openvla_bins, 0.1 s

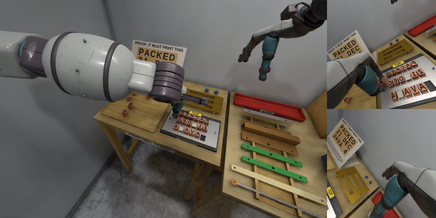R 343 -166 488, 0 70 72, -5 -71 70, 119, tips 21 -14 152, 30 130 154, 6 130 154. L 57 11 546, 0 68 73, -24 71 -66, 4, tips 21 -40 153, 24 -75 155, 9 -55 79. Base. Head -3 46. Camera 490, 0 -70 -72

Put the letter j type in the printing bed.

128 128 128 128 128 128 255 128 128 128 128 128 128 128 128 128 140 135 121 129 130 129 0 128 128 128 128 128 128 128 128 128 128 128 128 128 128
